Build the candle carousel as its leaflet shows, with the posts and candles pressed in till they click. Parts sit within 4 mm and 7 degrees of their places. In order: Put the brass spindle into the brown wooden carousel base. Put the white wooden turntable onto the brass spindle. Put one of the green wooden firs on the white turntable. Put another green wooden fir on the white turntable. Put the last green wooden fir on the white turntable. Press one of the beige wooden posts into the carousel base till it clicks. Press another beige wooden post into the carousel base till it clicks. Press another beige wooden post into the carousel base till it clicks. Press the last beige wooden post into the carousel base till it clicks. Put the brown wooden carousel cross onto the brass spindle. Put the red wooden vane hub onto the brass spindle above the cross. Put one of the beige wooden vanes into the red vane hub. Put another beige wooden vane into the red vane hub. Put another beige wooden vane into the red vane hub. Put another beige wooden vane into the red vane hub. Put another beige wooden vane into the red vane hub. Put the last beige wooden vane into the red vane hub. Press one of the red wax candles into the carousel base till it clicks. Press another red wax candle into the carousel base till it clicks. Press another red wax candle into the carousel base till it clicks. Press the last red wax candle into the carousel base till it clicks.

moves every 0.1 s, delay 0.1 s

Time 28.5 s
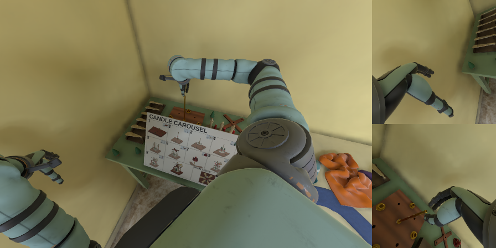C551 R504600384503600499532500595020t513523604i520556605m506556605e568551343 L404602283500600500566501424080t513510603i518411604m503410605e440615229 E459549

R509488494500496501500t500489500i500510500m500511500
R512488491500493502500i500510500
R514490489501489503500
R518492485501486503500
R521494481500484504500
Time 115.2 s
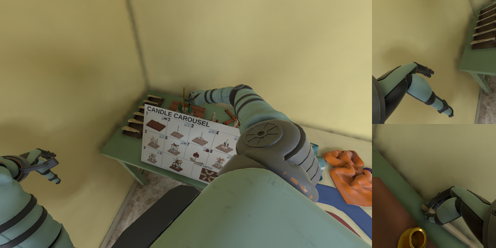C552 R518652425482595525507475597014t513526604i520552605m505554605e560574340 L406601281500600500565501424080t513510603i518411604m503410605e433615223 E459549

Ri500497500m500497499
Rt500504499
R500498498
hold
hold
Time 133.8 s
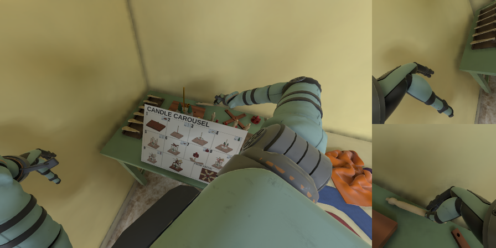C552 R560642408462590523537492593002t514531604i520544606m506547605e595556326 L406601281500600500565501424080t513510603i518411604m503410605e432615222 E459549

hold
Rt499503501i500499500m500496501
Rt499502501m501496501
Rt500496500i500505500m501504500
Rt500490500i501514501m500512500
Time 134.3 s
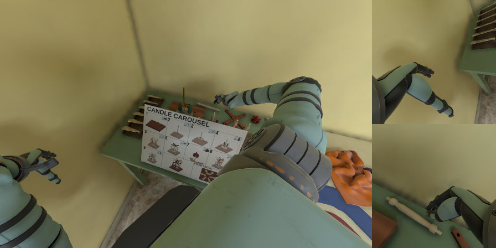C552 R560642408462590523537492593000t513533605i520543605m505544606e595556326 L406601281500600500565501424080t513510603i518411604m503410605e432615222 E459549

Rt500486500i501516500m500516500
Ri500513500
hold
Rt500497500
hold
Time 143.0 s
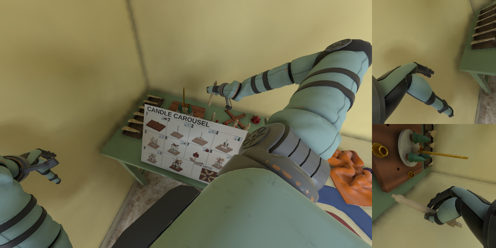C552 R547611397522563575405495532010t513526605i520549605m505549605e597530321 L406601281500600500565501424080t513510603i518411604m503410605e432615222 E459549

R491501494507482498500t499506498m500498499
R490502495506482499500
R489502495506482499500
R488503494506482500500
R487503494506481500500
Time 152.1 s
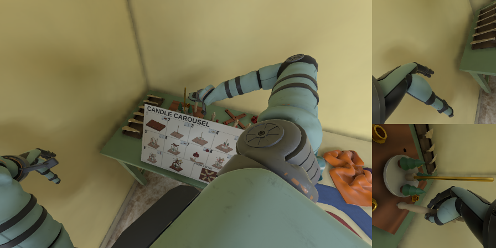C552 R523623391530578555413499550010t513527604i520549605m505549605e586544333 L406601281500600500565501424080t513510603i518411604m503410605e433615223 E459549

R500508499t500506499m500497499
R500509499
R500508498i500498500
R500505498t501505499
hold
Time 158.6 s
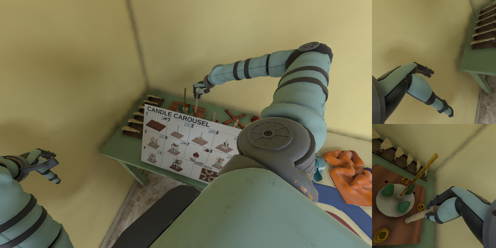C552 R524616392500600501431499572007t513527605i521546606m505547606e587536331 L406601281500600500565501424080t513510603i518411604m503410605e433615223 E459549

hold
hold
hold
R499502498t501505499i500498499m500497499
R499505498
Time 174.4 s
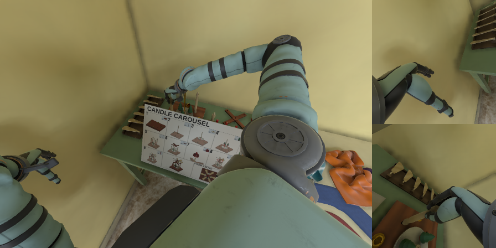C552 R488611373498600507417494555006t513528605i520545605m505548606e572535340 L406601281500600500565501424080t513510603i518411604m503410605e433615223 E459549

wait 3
R499499498
R499501498
R499502498
R500502499
R500501499
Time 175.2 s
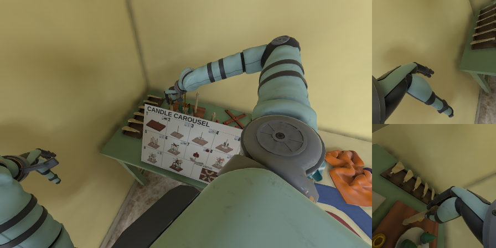C552 R487613373498600507417494555006t513528605i520545605m505548606e571536340 L406601281500600500565501424080t513510603i518411604m503410605e433615223 E459549

R500500498
hold
hold
R500502499t499505499m500496498
R500505499t499505498
R500506499
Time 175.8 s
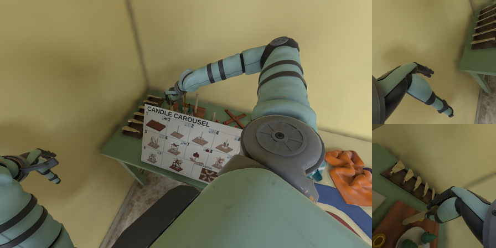C552 R487614373498600507417494555006t513529605i520545605m505548606e571536340 L406601281500600500565501424080t513510603i518411604m503410605e433615223 E459549

R500506498i500499500
R501505498
R501505499
R500504499t500506499m500496498
R500501499
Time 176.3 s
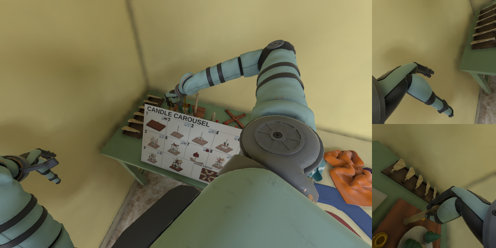C552 R488618373498600507417494555005t513529604i520545605m505548606e570539341 L406601281500600501565501424080t513510603i518411604m503410605e433615223 E459549

R500497499
R500495499t500507498
R499493499t499506498
R499492498t499505498
R499493498t499506498
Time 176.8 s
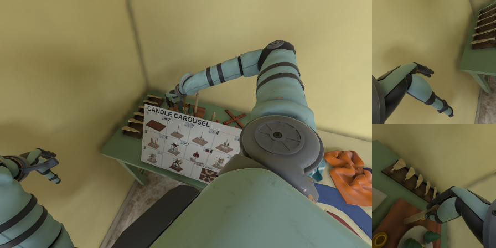C552 R488617373498600507417494555006t513528605i520545606m505548605e571538340 L406601281500600500565501424080t513510603i518411604m503410605e433615223 E459549

Rt500507498
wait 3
Rt500504499m500498499
Rt499500500i500501500m500499500
Rt500499500m500501500
Rt500499500i500502500m500502500
Rt500498500i500503500m500503500
Rt500498500i500504500m500503500
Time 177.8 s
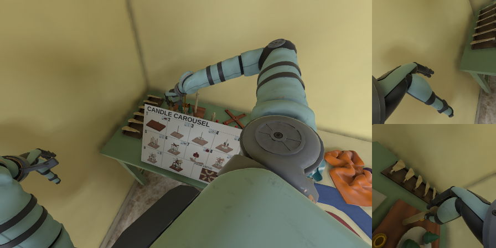C552 R487616373498600507417494555009t512526605i520546605m506549606e571538340 L406601281500600500565501424080t513510603i518411604m503410605e433615223 E459549

Rt500493500i500511500m500508500
Rt500491500i500513500m500510500
Rt500494500
hold
hold
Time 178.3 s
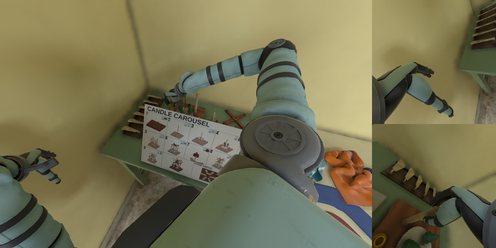C552 R487616373498600507417494555029t512518605i520559605m506559606e571538340 L406601281500600500565501424080t513510603i518411604m503410605e433615223 E459549

hold
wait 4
R500491499
R500483499
R500476498
R500473498
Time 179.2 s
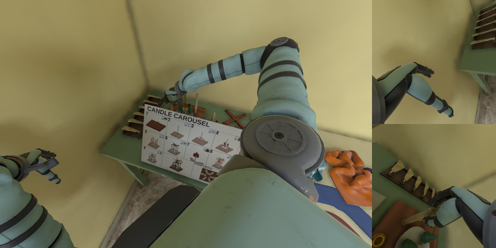C552 R487613373498600507417494555031t512517605i520561605m506560606e572536340 L406601281500600500565501424080t513510603i518411604m503410605e433615223 E459549

R501474498
R502478497500499500500
R508481494500496500500
R517482490499492500500
R529482487498490499500
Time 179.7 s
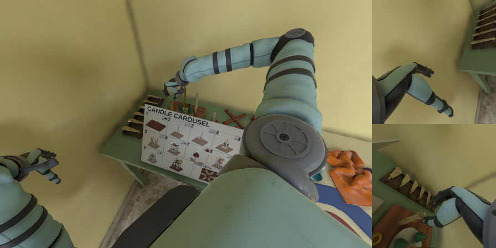C552 R489601372497600507415494553031t512517605i520561605m506560606e576530337 L406601281500600500565500424080t513510603i518411604m503410605e433615223 E459549

R537483485498489499500
R544485483498488499500
R548487481498488499500
R549491480498488499500
R548495480498488499500
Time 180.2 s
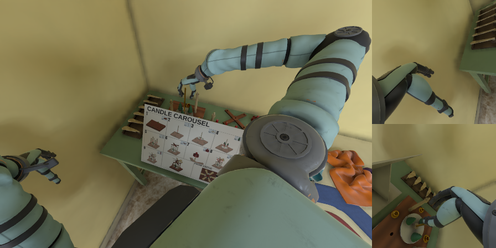C552 R510593364497600504406496534031t512517605i520561605m506560606e594526322 L406601281500600500565501424080t513510603i518411604m503410605e433615223 E459549

R547501480498489498500e525499467
R546507479498490498500e522503469
R539513481499493499500
R531517483499495499500
R522516486
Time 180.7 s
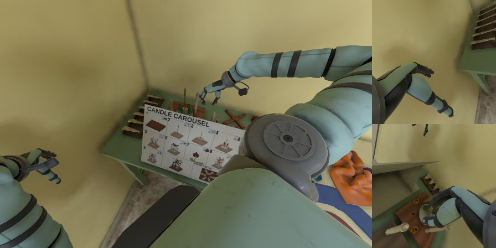C552 R534595354498600502401498516031t512517605i520561605m506560606e607525305 L406601281500600500565501424080t513510603i518411604m503410605e432615223 E459549

R514512490
R507506495
hold
hold
hold
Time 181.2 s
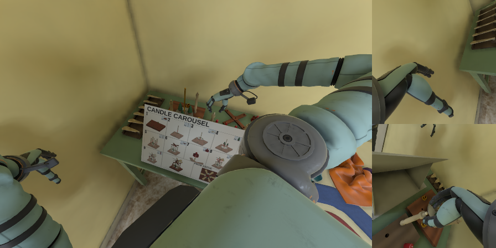C552 R541601350499600501401499514031t512517605i520561605m506560606e609526300 L406601281500600500565501424080t513510603i518411604m503410605e432615223 E459549

hold
R500507499
R500516499
R500522500500500499500
R501523500t500506500i500497500m500496500
R500519500t500508500i500495500m500494500
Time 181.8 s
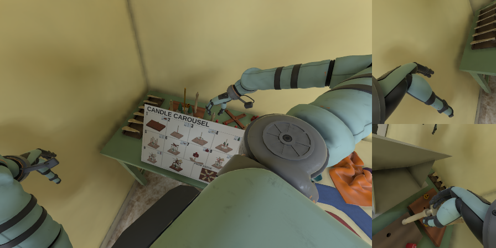C552 R541608351500600501401499514031t512517605i520561605m506560606e607526304 L406601281500600500565501424080t513510603i518411604m503410605e432615223 E459549

R499513499t500508499i500495500m500494499
R500506498t500507499i500495500m500494499
Rt500506500i500495500m500494500
R500498499i500495500
Rt500504500i500495500m500495500
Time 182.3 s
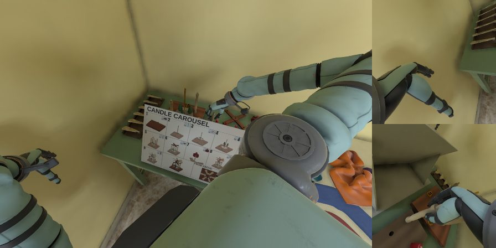C552 R542615351500600501401500514013t512528604i520554605m506552605e605527308 L406601281500600500565501424080t513510603i518411604m503410605e432615222 E459549

Rt500505500i500494500m500494500
Rt500501500i500494500m500494500
Rt500503499i499499499m500499499
Rm500501499
Rt501504498
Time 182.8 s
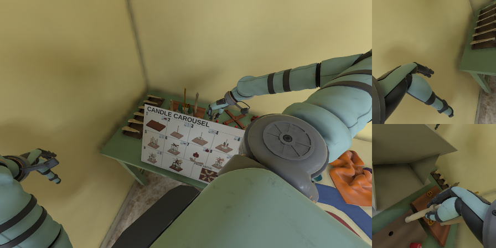C552 R542615351500600501401500514006t512529605i521548606m506546606e605527308 L406601281500600500565501424080t513510603i518411604m503410605e432615223 E459549

hold
R500497498
R500492498
R500487498
R500485498
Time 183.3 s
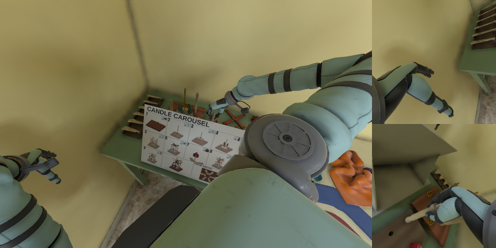C552 R542614351500600501401500514007t513530604i520551605m506548605e606527307 L406601281500600500565501424080t513510603i518411604m503410605e432615222 E459549

R499484499
R494486501500502501500
R488489503501504501500
R480492508501505501500
R472494512501506501500
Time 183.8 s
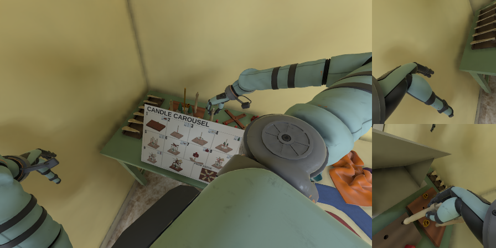C552 R539607352499600502401499517007t513530604i520551605m506548605e606526306 L406601281500600500565501424080t513510603i518411604m503410605e432615223 E459549

R465498515502507502500
R462502517503508502500
R467505516502507501500
R474507514502504501500
R481506510502502501500
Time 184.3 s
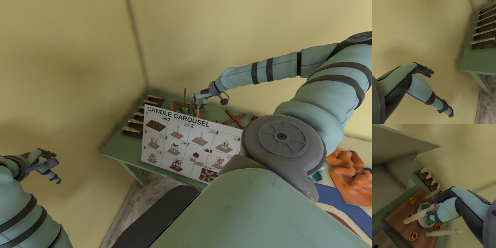C552 R523607360498600504404497528007t513530604i520551605m506548605e597527319 L406601281500600500565501424080t513510603i518411604m503410605e432615222 E459549

R487505507
R494502503501501500500
hold
hold
hold
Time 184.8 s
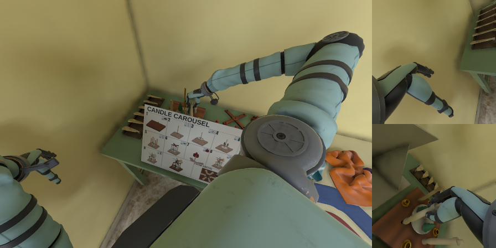C552 R515611365497600505405496532007t513530604i520551605m506548605e592528325 L406601281500600500565501424080t513510603i518411604m503410605e433615222 E459549

hold
hold
hold
hold
R501499499500500501500
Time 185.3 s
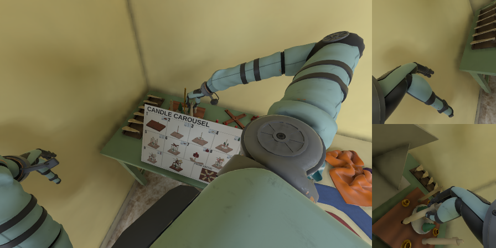C552 R515611365497600505405496532007t513530604i520551605m506548605e592528325 L406601281500600500565501424080t513510603i518411604m503410605e432615222 E459549

R502500499499500502500
R502501499
R501502499
R500502499
hold
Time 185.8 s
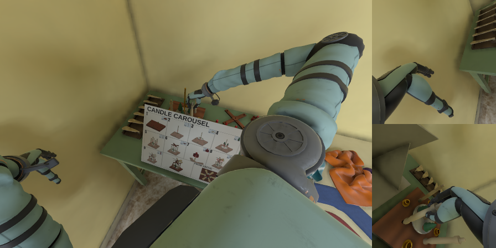C552 R516612365495600504405494532007t513530604i520551605m506548605e592529325 L406601281500600500565501424080t513510603i518411604m503410605e432615222 E459549

hold
hold
R500498498500500501500
hold
R500498499500500500500
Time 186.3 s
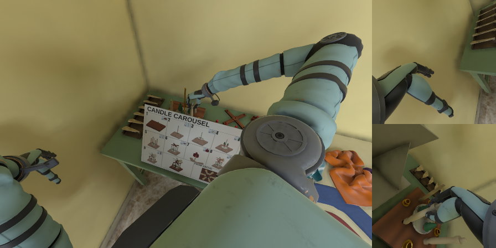C552 R516612365495600504405494532007t513530604i520551605m506548605e592529325 L406601281500600500565501424080t513510603i518411604m503410605e433615222 E459549

hold
R499498498
R499499497
R499500497
R498501498
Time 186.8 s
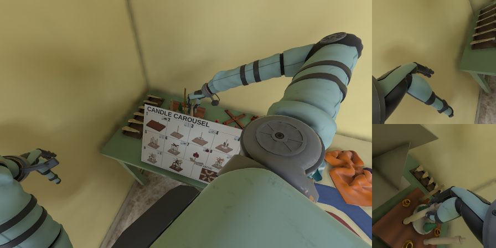C552 R516612365495600504405494532007t513530604i520551605m506548605e592529325 L406601281500600500565501424080t513510603i518411604m503410605e432615222 E459549

R498502498
R499502498
R500502499
hold
R500499498
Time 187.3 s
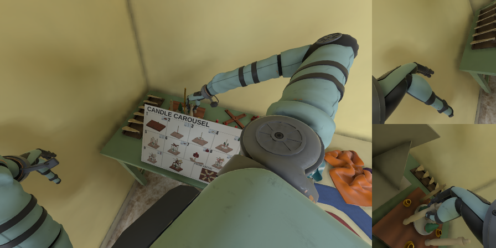C552 R515614365495600504405494532007t513530604i520551605m506548605e591530326 L406601281500600500565501424080t513510603i518411604m503410605e433615222 E459549

hold
hold
hold
R500501499t499505499i500497499m499498498
R500504499i500496499m499497498
R500506499
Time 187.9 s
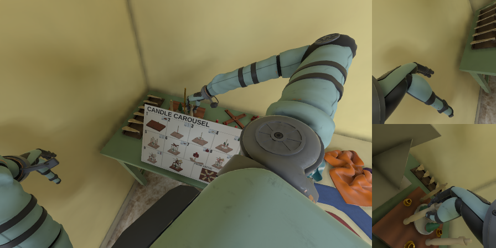C552 R515616365495600504405494532006t512531604i520550605m505547605e591530327 L406601281500600500565501424080t513510603i518411604m503410605e432615222 E459549

R501506499500500501500t501505499m500498500
R501506499
R500506498m500499500
R500503498
R500500499t501504499m500501500
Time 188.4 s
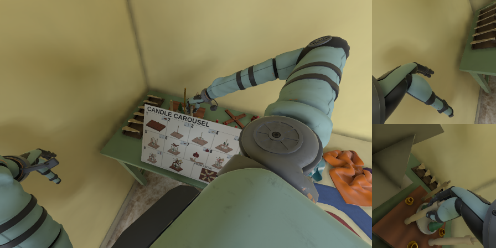C552 R516619365494600504405493532004t511531604i521551605m505546604e590531328 L406601281500600500565501424080t513510603i518411604m503410605e432615223 E459549

R500497499t501503499
R500494499
R500492499t502503499
R500492499
hold
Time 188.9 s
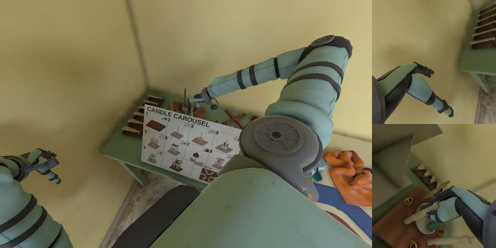C552 R516618365494600504405493532005t512531604i521551605m505547604e590531327 L406601281500600500565501424080t513510603i518411604m503410605e432615222 E459549

hold
R499498499
hold
hold
hold
R500494498
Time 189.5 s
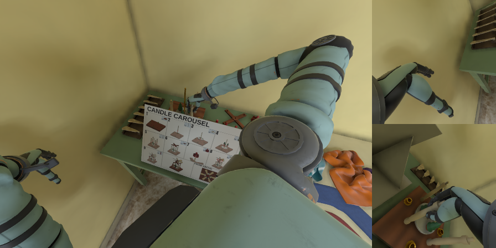C552 R516617365494600504405493532005t512531604i521551605m505547604e590531327 L406601281500600500565501424080t513510603i518411604m503410605e433615222 E459549

R500490498
R500489498
R500491498
hold
hold
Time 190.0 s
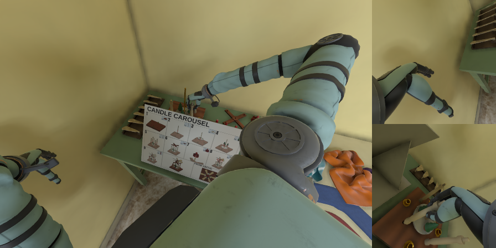C552 R516614365494600504405493532005t512531604i521551605m505547604e592529326 L406601281500600500565501424080t513510603i518411604m503410605e432615222 E459549

hold
hold
R500497498
Rt502504499i498496499m501501501
hold
hold
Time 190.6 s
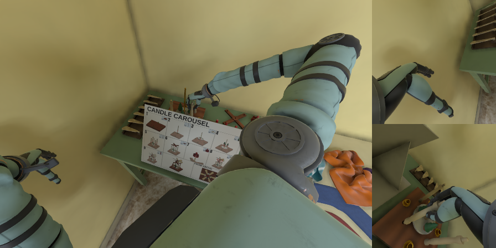C552 R516613365494600504405493532005t512531604i521551605m505547604e592529326 L406601281500600500565501424080t513510603i518411604m503410605e432615222 E459549

R500501499499500501500
R500502500
R500503500
R500504499
R500504498
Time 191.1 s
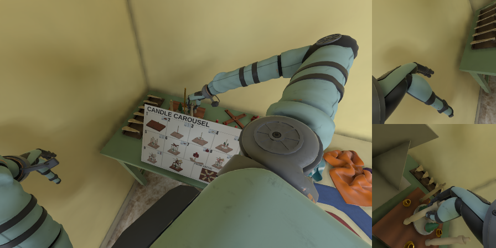C552 R516614365493600503406492532006t512531604i520551606m506548605e591530326 L406601281500600500565501424080t513510603i518411604m503410605e432615222 E459549

R500503498
R500502498
hold
hold
hold
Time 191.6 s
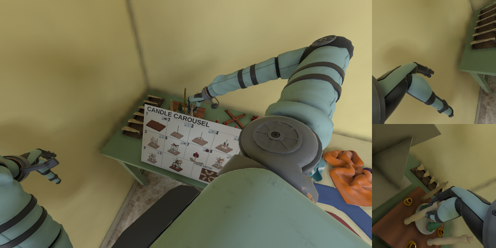C552 R516617365493600503406492532006t512531604i520551606m506548605e591531327 L406601281500600500565501424080t513510603i518411604m503410605e432615222 E459549

hold
R500502499
R500506499
R500508499
R500507499
R500505498
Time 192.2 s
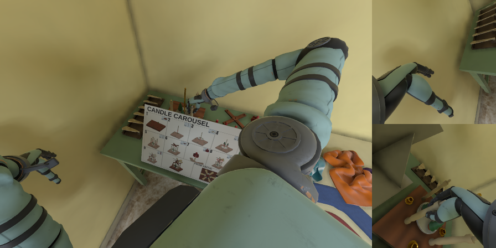C552 R516620365493600503406492532006t513531604i520551606m506548605e590532328 L406601281500600500565501424080t513510603i518411604m503410605e432615222 E459549

R500501498
R500497498
R499494498m499498499
R499493499t500504499m499499499
R500492499m500499499
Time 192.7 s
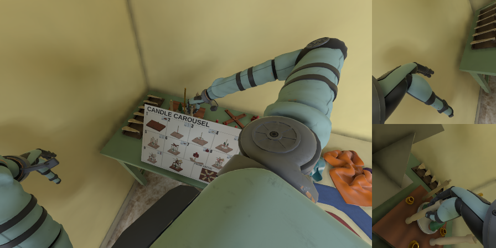C552 R516620365493600503405492532007t513530604i520551606m505548605e589532328 L406601281500600500565501424080t513510603i518411604m503410605e432615222 E459549

hold
Ri500496499
hold
hold
hold
